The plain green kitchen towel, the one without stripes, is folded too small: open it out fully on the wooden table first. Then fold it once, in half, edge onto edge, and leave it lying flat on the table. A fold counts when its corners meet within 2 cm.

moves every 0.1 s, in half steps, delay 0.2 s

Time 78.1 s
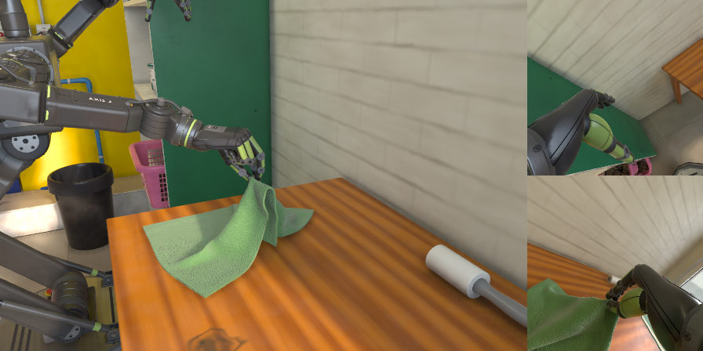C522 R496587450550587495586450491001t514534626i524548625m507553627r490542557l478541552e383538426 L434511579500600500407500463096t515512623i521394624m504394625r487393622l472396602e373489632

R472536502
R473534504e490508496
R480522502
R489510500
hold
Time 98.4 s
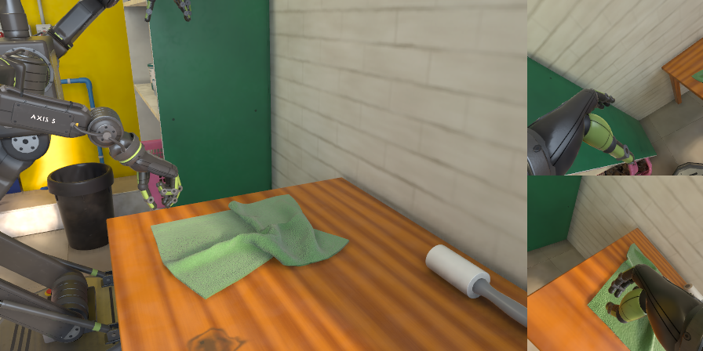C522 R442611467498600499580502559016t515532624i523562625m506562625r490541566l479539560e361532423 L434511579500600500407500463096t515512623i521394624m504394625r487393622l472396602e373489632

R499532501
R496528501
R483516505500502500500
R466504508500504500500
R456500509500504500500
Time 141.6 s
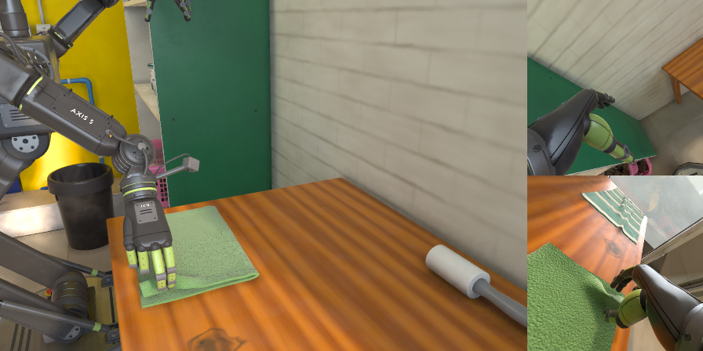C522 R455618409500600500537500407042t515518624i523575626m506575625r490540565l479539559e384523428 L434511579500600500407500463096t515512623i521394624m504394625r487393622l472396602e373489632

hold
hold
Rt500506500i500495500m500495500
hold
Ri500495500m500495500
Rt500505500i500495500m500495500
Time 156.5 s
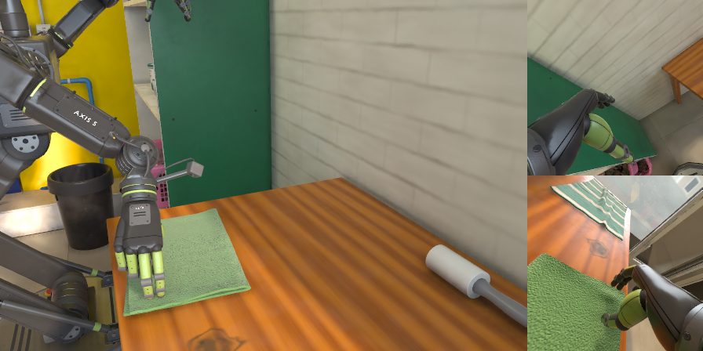C522 R453614403501600495520495402056t515510625i524580625m506581625r490540566l479539559e385523428 L434511579500600500407500463096t515512623i521394624m504394625r487393622l472396602e373489632

R481394512504480502500t500496500i500505500m500506500
R481396512504480502500t500496500i500505500m500505500
R483402511504482502500
R488436508504488502500i500502500
R494472506
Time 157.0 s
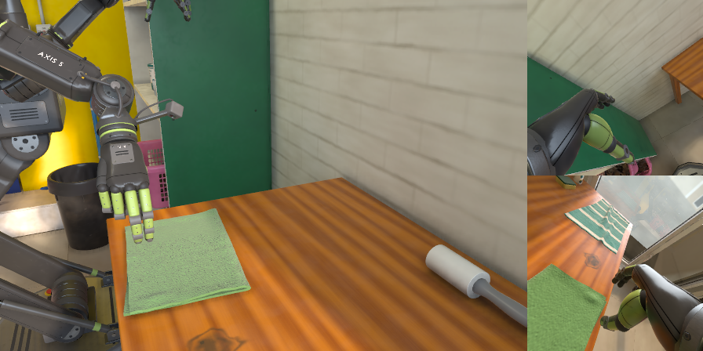C522 R450590406501600497533497406067t515506624i524588625m507588625r490540566l479539559e371504432 L434511579500600500407500463096t515512623i521394624m504394625r487393622l472396602e373489632

hold
hold
hold
hold
hold
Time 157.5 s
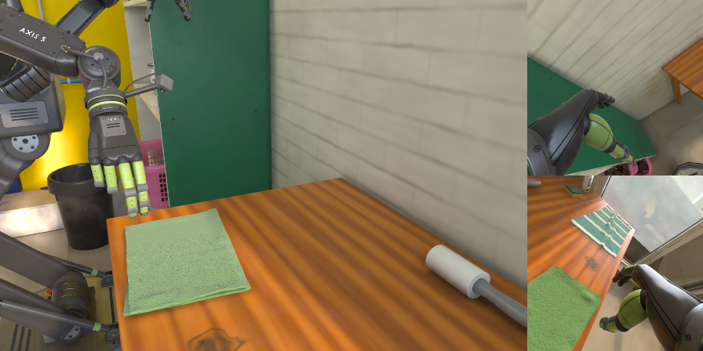C522 R448579407500600500540500408073t515503624i524591625m507591625r490540566l479539559e366501433 L434511579500600500407500463096t515512623i521394624m504394625r487393622l472396602e373489632

hold
hold
hold
hold
hold
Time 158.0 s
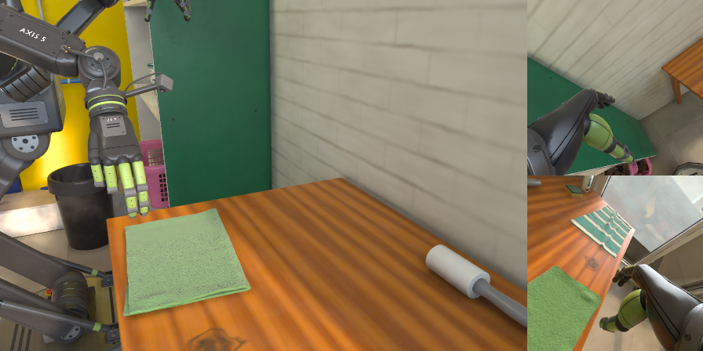C522 R448579407500600500540500408073t515503624i524591625m507591625r490540566l479539559e366501433 L434511579500600500407500463096t515512623i521394624m504394625r487393622l472396602e373489632

hold
hold
hold
hold
hold
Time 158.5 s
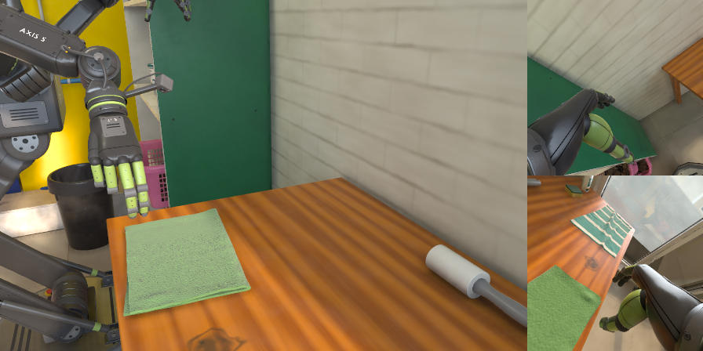C522 R448579407500600500540500408073t515503624i524591625m507591625r490540566l479539559e366501433 L434511579500600500407500463096t515512623i521394624m504394625r487393622l472396602e373489632

done
